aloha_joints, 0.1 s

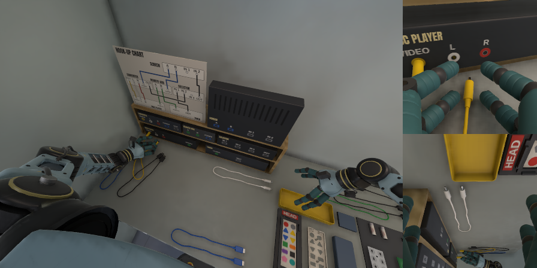R joints 63 46 -85 73 107 -62 -169, 515 -192 922, -4 50 -87, -100 -8 0, 112, tips 19 -66 131, 19 66 131, -19 66 131, -19 -66 131. L joints 27 57 -87 44 -119 -49 -65, 499 502 835, 93 -19 -31, -20 -98 0, 21, tips 19 18 131, 19 -19 131, -19 -19 131, -19 19 131. Torso joints 823. Base. Head 26 49. Camera 124 35 1520, 59 29 -75, 43 -90 0
[0.470, 0.989, -1.514, 0.769, -2.077, -0.847, -1.142, 0.19, 0.019, 0.018, 0.131, 0.019, -0.019, 0.131, -0.019, -0.019, 0.131, -0.019, 0.019, 0.131, 1.101, 0.806, -1.477, 1.275, 1.872, -1.083, -2.951, 1.00, 0.019, -0.066, 0.131, 0.019, 0.066, 0.131, -0.019, 0.066, 0.131, -0.019, -0.066, 0.131, 0.823, 0.000, 0.000, 0.000, 0.449, 0.850]

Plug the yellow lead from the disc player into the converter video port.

[0.473, 0.971, -1.508, 0.750, -2.068, -0.835, -1.143, 0.17, 0.019, 0.018, 0.131, 0.019, -0.017, 0.131, -0.019, -0.018, 0.131, -0.019, 0.017, 0.131, 1.101, 0.806, -1.477, 1.275, 1.872, -1.083, -2.951, 1.00, 0.019, -0.066, 0.131, 0.019, 0.066, 0.131, -0.019, 0.066, 0.131, -0.019, -0.066, 0.131, 0.823, 0.000, 0.000, 0.000, 0.448, 0.850]
